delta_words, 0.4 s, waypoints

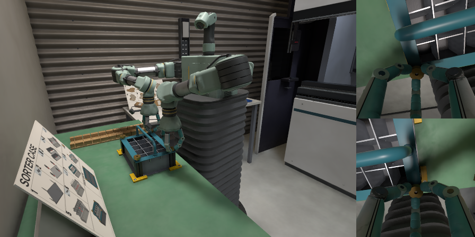R -155 381 959, 0 100 0, 18 0 98, 20, tips 0 -17 145, 17 9 145, -16 9 145. L -40 382 746, 1 100 0, -70 0 71, 20, tips 0 20 145, 14 -8 144, -16 -8 144. Base. Camera 472, -1 32 95, 100 3 0

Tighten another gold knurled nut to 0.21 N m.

R right 1 away 2 cw 59 close 14t500519490i477489486m522484485 L left 2 cw 44 close 15t500484492i479510487m522512486 B500500499
